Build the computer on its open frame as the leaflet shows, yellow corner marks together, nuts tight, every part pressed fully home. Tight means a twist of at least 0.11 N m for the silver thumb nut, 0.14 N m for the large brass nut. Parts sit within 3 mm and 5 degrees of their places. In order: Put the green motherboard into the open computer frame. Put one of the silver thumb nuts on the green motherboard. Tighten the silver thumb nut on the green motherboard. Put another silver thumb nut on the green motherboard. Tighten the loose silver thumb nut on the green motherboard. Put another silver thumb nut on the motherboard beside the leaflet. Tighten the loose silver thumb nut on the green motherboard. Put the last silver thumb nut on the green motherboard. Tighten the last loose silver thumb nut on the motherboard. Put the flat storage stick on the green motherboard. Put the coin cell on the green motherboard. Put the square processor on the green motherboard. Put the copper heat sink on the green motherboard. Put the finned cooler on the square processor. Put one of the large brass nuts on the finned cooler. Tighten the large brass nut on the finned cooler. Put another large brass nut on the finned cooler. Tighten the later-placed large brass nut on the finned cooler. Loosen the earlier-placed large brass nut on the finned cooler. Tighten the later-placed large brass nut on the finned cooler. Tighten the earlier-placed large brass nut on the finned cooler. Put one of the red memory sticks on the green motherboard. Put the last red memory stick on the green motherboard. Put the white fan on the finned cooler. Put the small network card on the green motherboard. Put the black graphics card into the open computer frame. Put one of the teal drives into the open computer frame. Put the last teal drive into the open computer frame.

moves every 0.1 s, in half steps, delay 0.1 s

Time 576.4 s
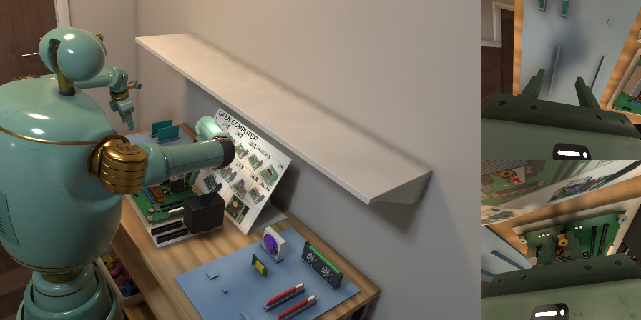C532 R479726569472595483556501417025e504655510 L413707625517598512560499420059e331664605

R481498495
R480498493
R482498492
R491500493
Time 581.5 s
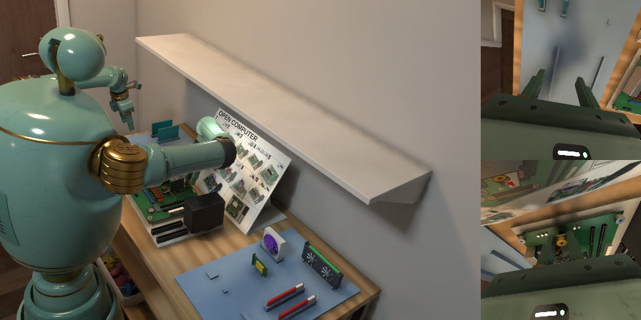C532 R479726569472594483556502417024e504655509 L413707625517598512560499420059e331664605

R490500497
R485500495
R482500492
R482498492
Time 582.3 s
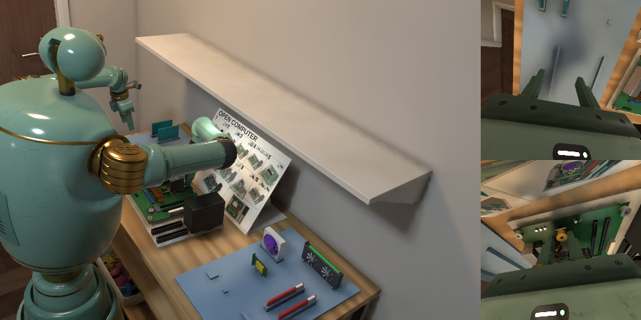C532 R475726567472594483556502417024e505655509 L413707625517598512560499420059e331664605

R508500488
R508498493
R508498499
R514498503
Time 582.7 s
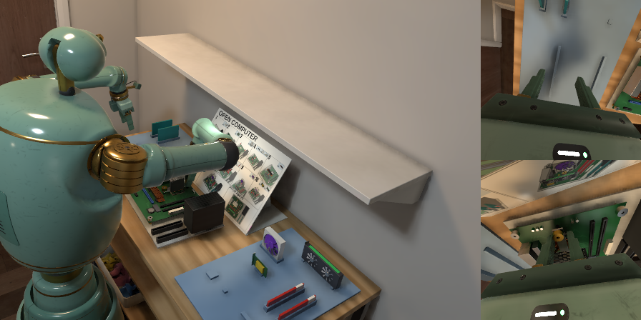C532 R476726566472594483557502418025e506655507 L412707625517598512560499420059e331664605

R517498506
R519500505
R517500504
R509500505
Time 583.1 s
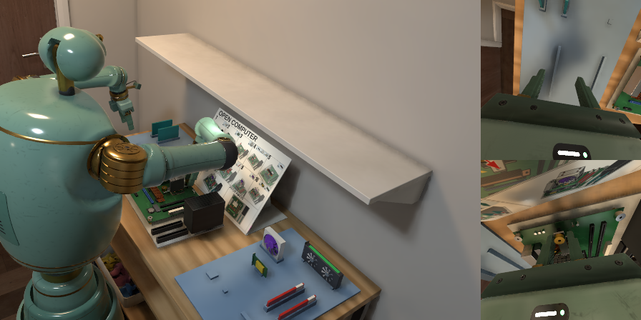C532 R478726567471594483556502417025e506655508 L412707625517598512560499420059e331664605

R501500508
R496500510
R492500512
R491498506
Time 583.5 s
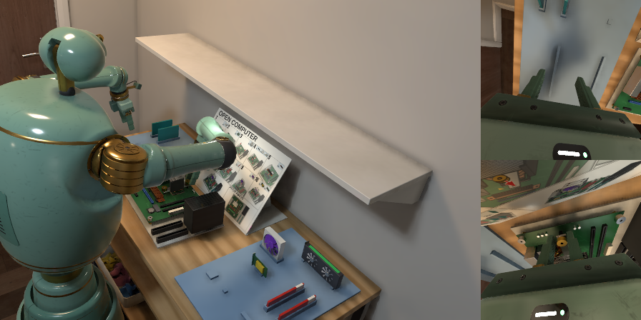C532 R479726569472594483556502417024e504655509 L413707625517598512560499420059e331664605

R489498500
R483498496
R480498493
R480498493
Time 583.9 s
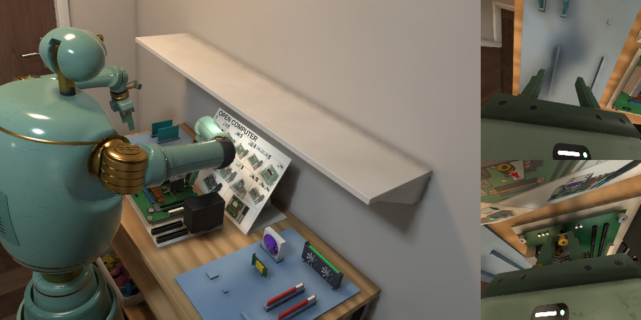C532 R478726569473595483557501418025e504655510 L413707625517598512560500420059e331664605

R483498494
R489498494
R496498491
R502498488
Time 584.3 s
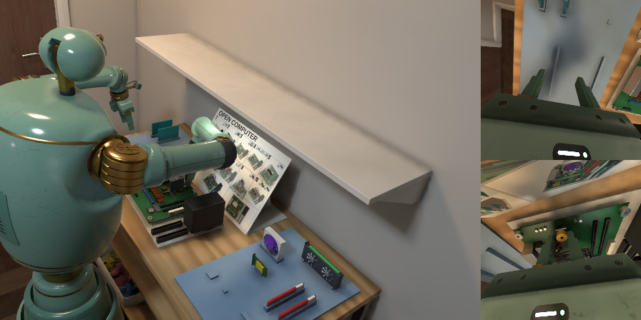C532 R476726567473595483557501418024e505655509 L413707625517598512560499420059e331664605

R507500486
R508500493
R509500501
R514500503
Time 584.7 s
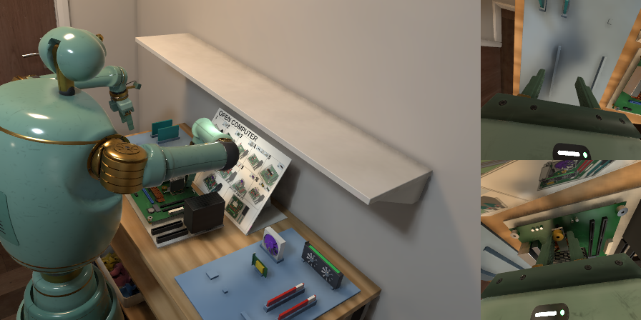C532 R476726566472594483557502418025e506655507 L412707625517598512560499420059e331664605

R519500503
R519500505
R517500506
R509498505
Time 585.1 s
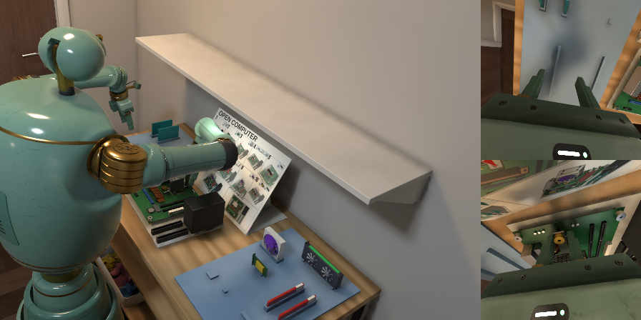C532 R478726567471594483556502417025e506655508 L412707625517598512560499420059e331664605

R503498507
R496498512
R492498512
R491500504
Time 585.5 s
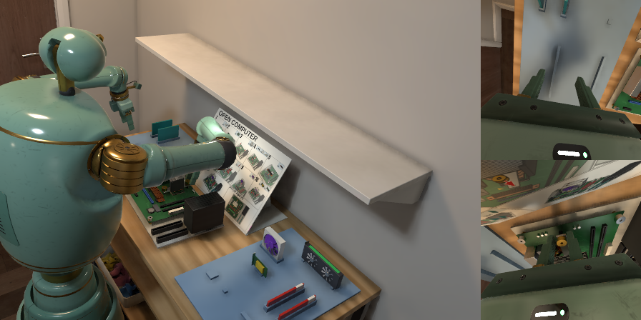C532 R479726569472594483556502417024e504655509 L413707625517598512560499420059e331664605

R491500499
R486500497e502492499
R481498495
R478498494
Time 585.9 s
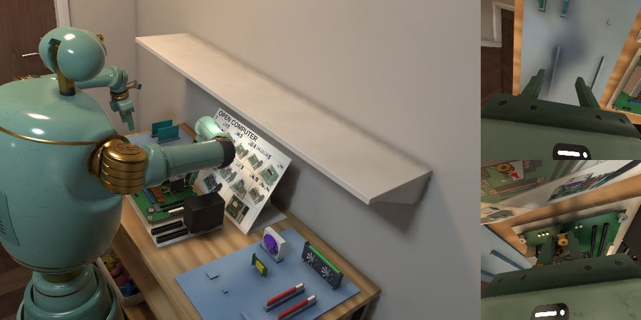C532 R478726569473595483557501418025e504654510 L413707625517598512560500420059e331664605

R480498493
R488498492
R496498491
R502498488
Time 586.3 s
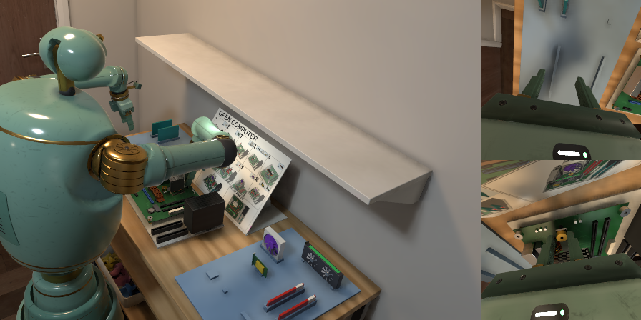C532 R476726567473595483557501418024e505654509 L413707625517598512560499420059e331664605

R506498487
R508500493
R508500499
R514500503
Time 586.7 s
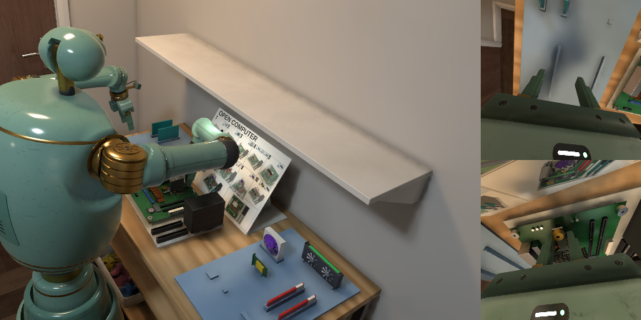C532 R476726566472594483556502417025e506654507 L412707625517598512560499420059e331664605

R519500505
R517500506
R515500505
R509500505
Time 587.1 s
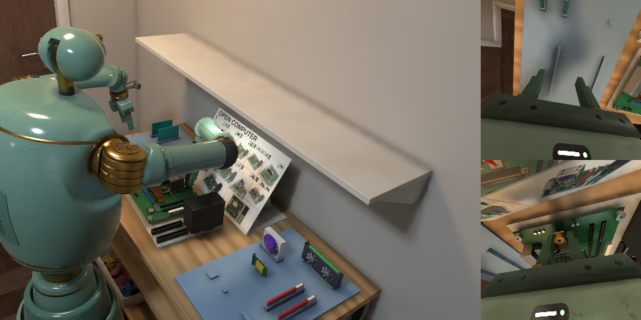C532 R478726567471594483556502417025e506654508 L412707625517598512560499420059e331664605

R501500508
R496500512
R492498512
R491498504
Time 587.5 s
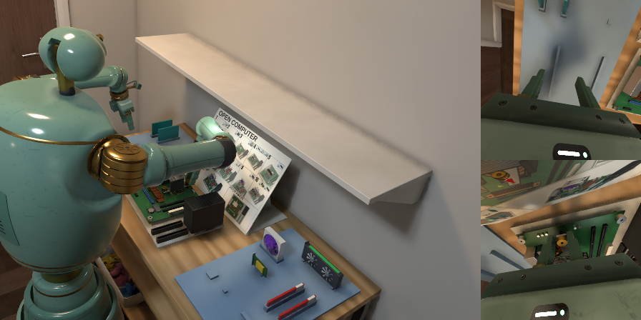C532 R479726569472594483556502417024e504654510 L413707625517598512560499420059e331664605

R489498500502500499500
R483498496
R481498495
R484498498
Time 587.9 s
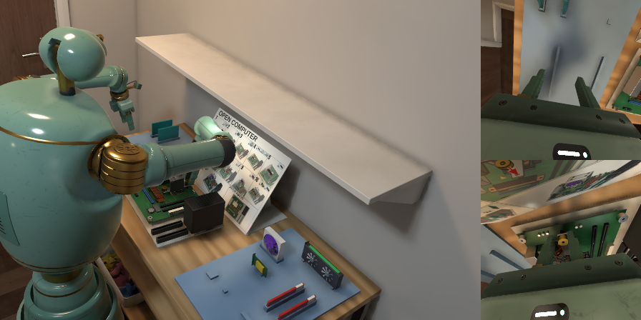C532 R478727569473595483557501418025e504654510 L413707625517598512560500420059e331664605

hold
hold
hold
R487498499
R483498496
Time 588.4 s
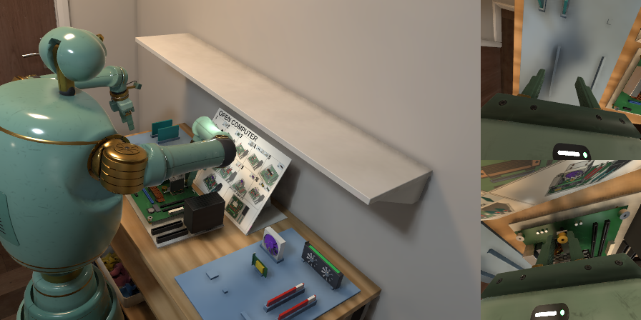C532 R477727568473595483557501418026e504654510 L413707625517598512560500420059e331664605

R488498492
R494498491
R503498490
R508498488
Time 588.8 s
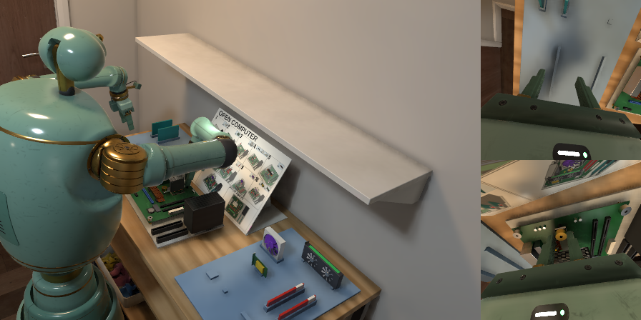C532 R475726567473595483557501418024e505654509 L412707625517598512560499420059e331664605

R510498494
R509498501
R514500503
R519500503
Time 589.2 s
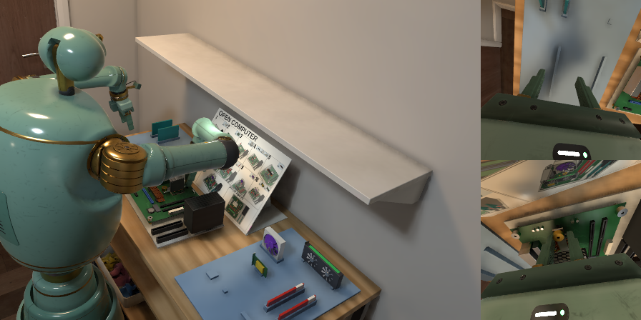C532 R476726566472595483557502418025e506654507 L412707625517598512560499420059e331664605

R519500503
R519502503
R511502506
R503500507
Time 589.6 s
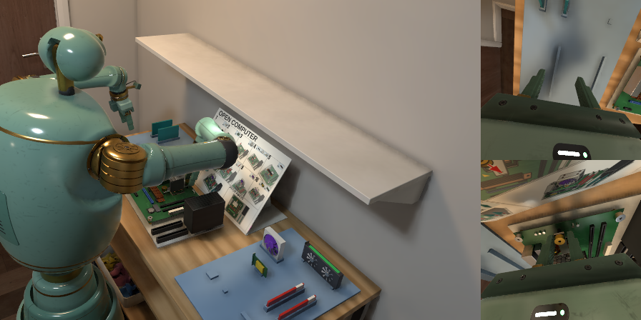C532 R479726567472594483556503418025e506654508 L412707625517598512560499420059e331664605

R495500509
R490498508
R491498504
R491498499
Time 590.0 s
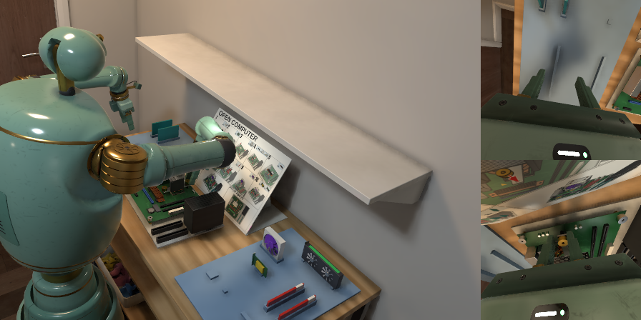C532 R479727569473595483557502418025e504655510 L413707625517598512560499420059e331664605

R485498495
R482498492
R480498493
R483498494
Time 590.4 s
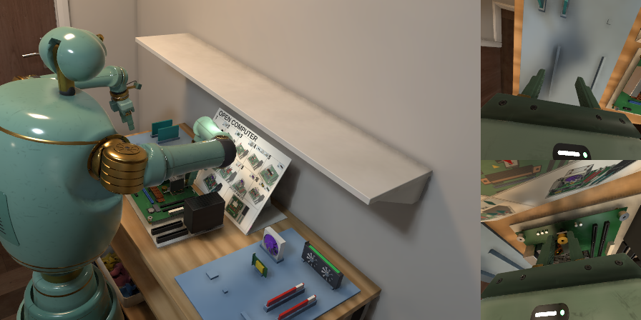C532 R477726568473595483557501418025e504654509 L413707625517598512560499420059e331664605

R488500492
R496500491
R504498488
R508498488
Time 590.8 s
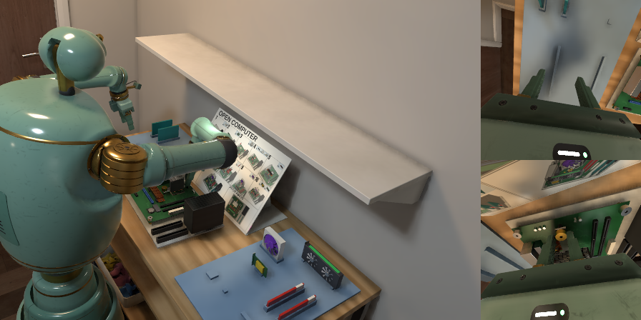C532 R475727567473595483557502418024e505654508 L412707625517598512560499420059e331664605

R509500494
R511500500
R516500502
R519500505
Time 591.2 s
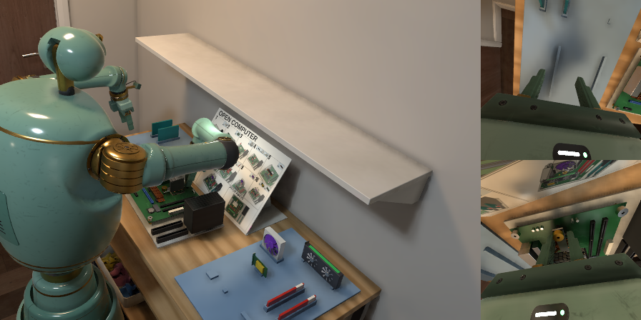C532 R476726566472595483557502418025e506654507 L412707625517598512560499420059e331664605

R519500505
R517498504
R509498505
R503498507
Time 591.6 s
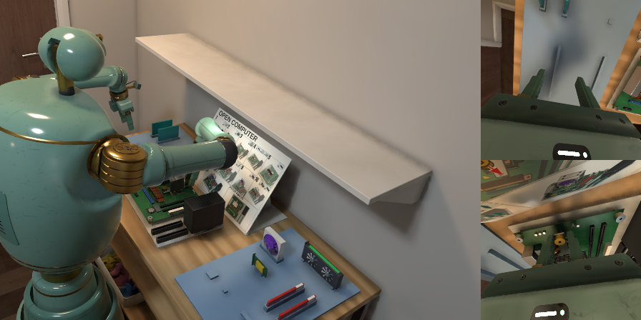C532 R479726567472594483556502417025e506655508 L412707625517598512560499420059e331664605

R496498510
R491498510
R491500504
R491500499
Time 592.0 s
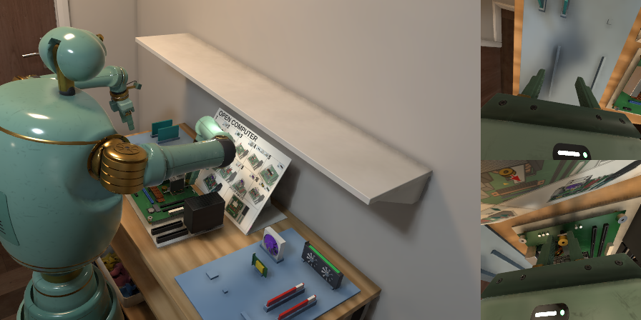C532 R479726569473595483557502418025e504654510 L413707625517598512560499420059e331664605

R485498495
R481498495
R480500493
R482500492
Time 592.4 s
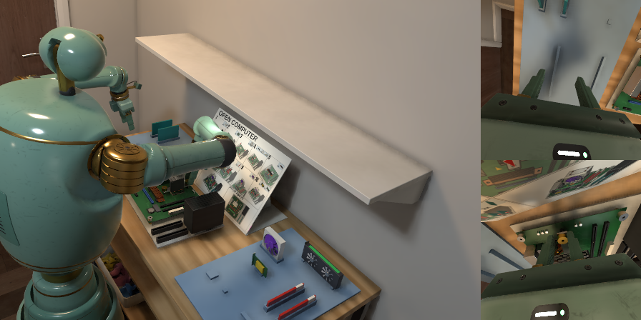C532 R477726568473595483557501418026e504654510 L413707625517598512560499420059e331664605

R488498492
R496498491
R502498488
R507500486
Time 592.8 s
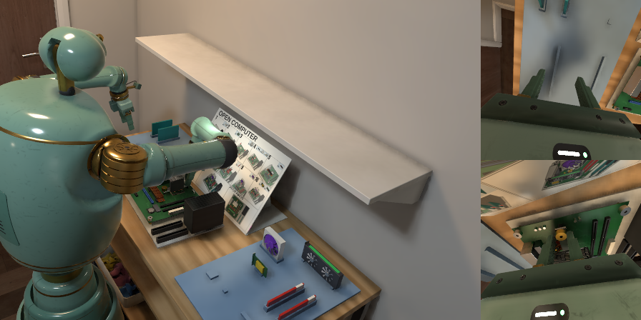C532 R475726567473595483557502418024e505654508 L412707625517598512560499420059e331664605

R508500493
R510500498
R516498502
R519498505
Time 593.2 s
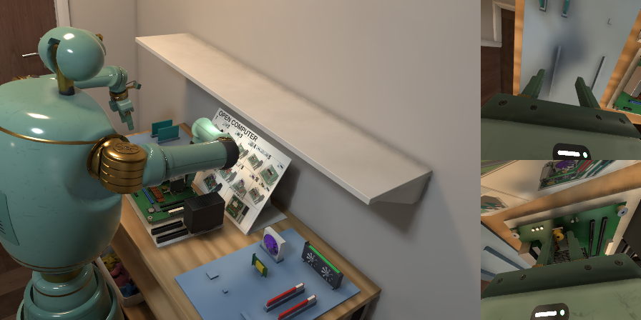C532 R476726566472595484557502418025e507654507 L412707625517598512560499420059e331664605

R522498506
R519500505
R511500506
R501500508
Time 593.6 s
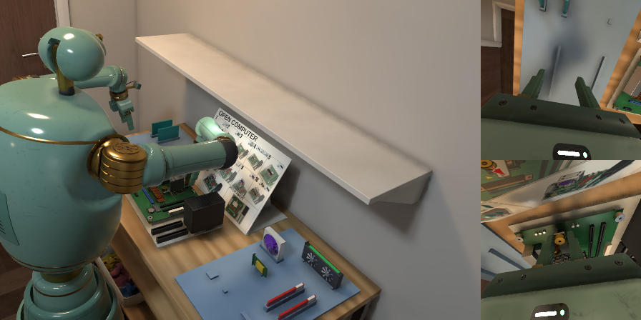C532 R479726568472594483556502417025e506654508 L412707625517598512560499420059e331664605

R496500510
R491498510
R491498506
R489498500
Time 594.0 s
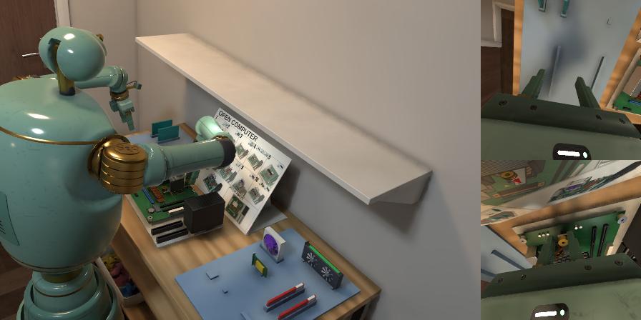C532 R479726569473595483557501418025e504655510 L413707625517598512560499420059e331664605

R485498495
R480498493
R478498494
R481498495
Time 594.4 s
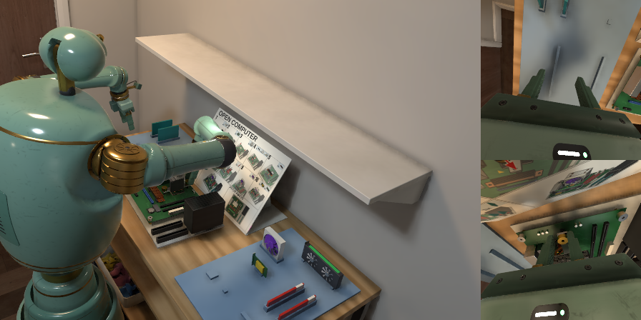C532 R478726568473595483557501418025e504654509 L413707625517598512560499420059e331664605

R488500492
R494500490
R499500487
R506500487
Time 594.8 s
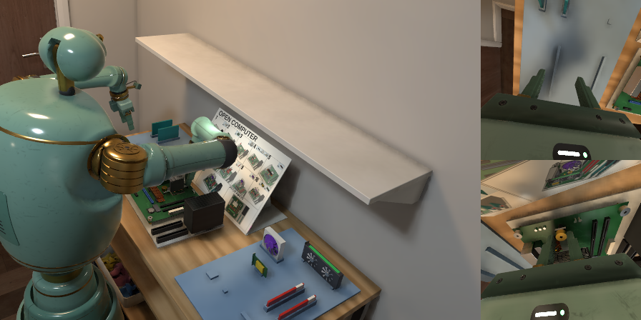C532 R475726567473595483557501418024e505654508 L412707625517598512560499420059e331664605

R508498493
R510498498
R516498502
R519500505
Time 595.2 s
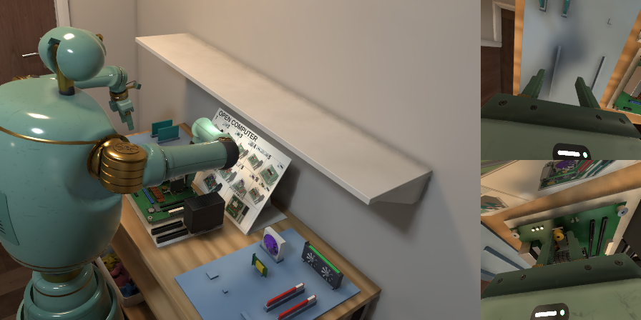C532 R476726566472595483557502418025e506654507 L412707625517598512560499420059e331664605

R519500505
R519500505
R511500506
R503500507
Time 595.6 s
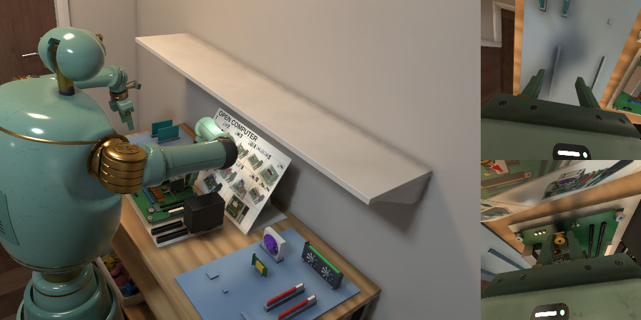C532 R479726568472595483557502418025e505655508 L412707625517598512560499420059e331664605

R497500510
R491498510
R491498504
R488498498
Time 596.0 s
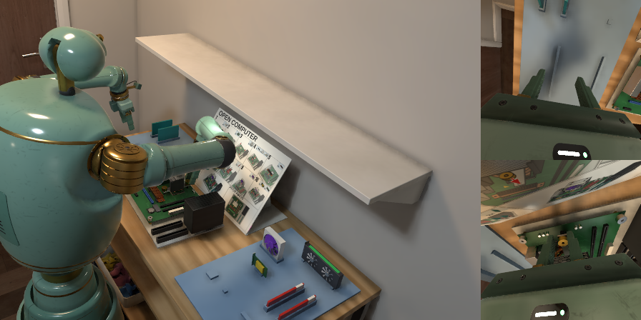C532 R479726569473595483557502418025e504655510 L413707625517598512560499420059e331664605

R484498493
R482498492
R485498495
hold
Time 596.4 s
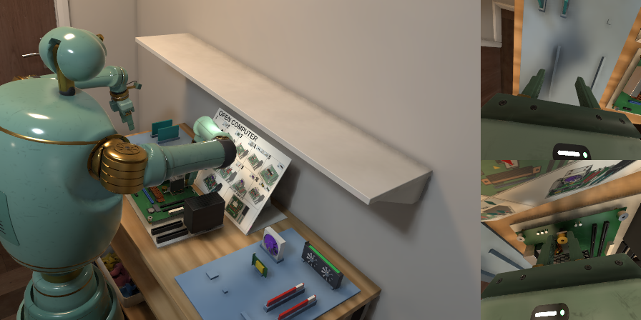C532 R477726568473595483557501418025e504654509 L413707625517598512560499420059e331664605

hold
hold
R488498498
R485500495
R491500493
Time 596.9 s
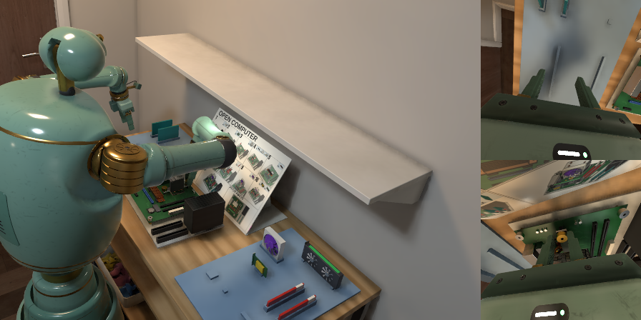C532 R476726568473595483557501418025e505654509 L413707625517598512560499420059e331664605

R498500490
R504498488
R508498488
R509498494
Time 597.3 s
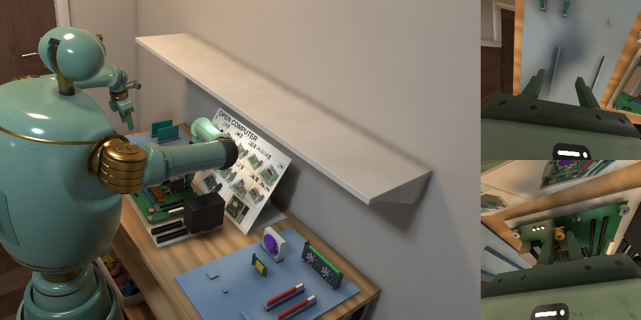C532 R476726566473595483557502418024e506654507 L412707625517598512560499420059e331664605

R511500500
R517500504
R519500505
R519500505
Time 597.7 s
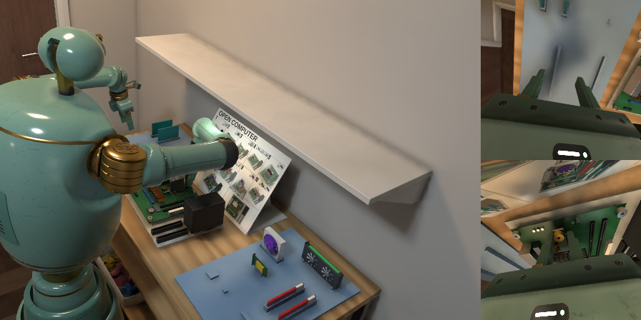C532 R477726566472595484557503418025e506655507 L412707625517598512560499420059e331664605

R517500504
R510500504
R503500507
R497500510
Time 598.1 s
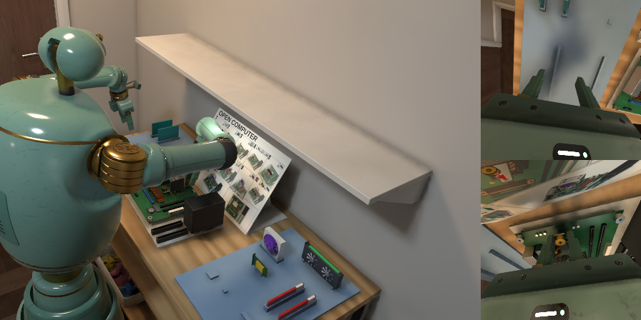C532 R479726568472594483556502417024e505655508 L412707625517598512560499420059e331664605

R492498512
R491498506
R488498498
R483498494
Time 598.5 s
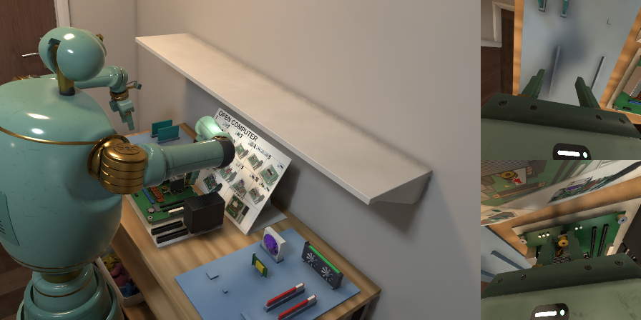C532 R479726569473595483557501418025e503655510 L413707625517598512560500420059e332664605

R478498494
R478498494
R481498495
R489498494
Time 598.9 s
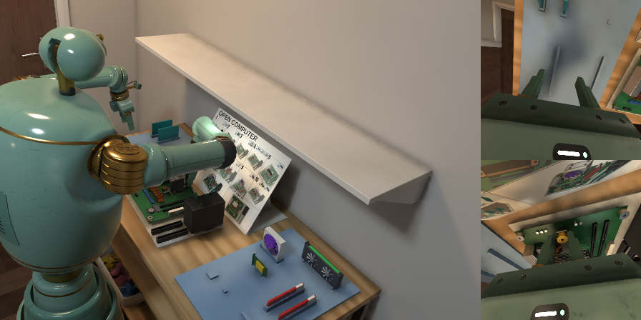C532 R477726568473595483557501418025e504655509 L413707625517598512560500420059e331664605

R496498491
R502498488
R506498489
R509498494
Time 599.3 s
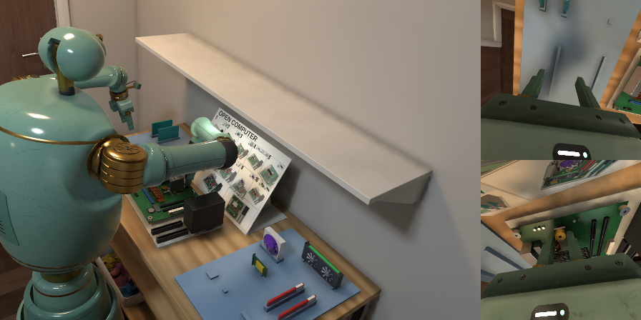C532 R476726566473595483557502418024e506654508 L412707625517598512560499420059e331664605

R510498498
R513498501
R519500503
R519500505
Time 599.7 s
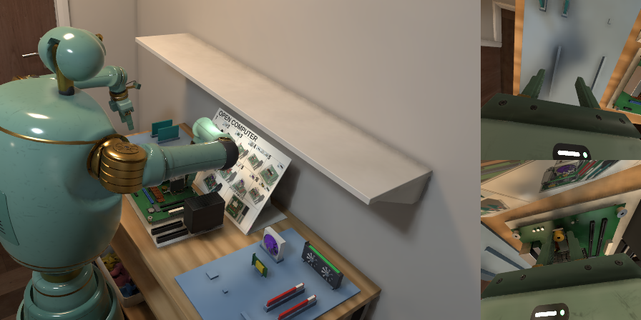C532 R477726566472595483557502418025e506655507 L412707625517598512560499420059e331664605

R519500503
R511498506
R503500507
R497500510
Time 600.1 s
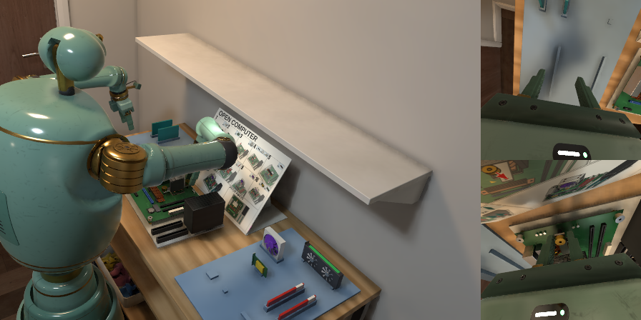C532 R479726568472594483556502418024e505655508 L412707625517598512560499420059e331664605

R493500509
R491498506
R489498500
R483498496
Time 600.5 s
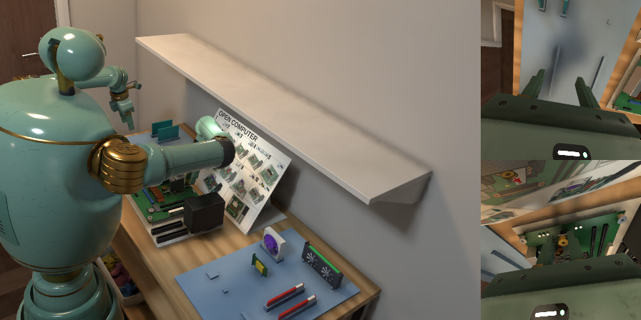C532 R479726569473595483557501418025e504655510 L413707625517598512560500420059e332664605

R481498495
R480498493
R480498493
R489500494
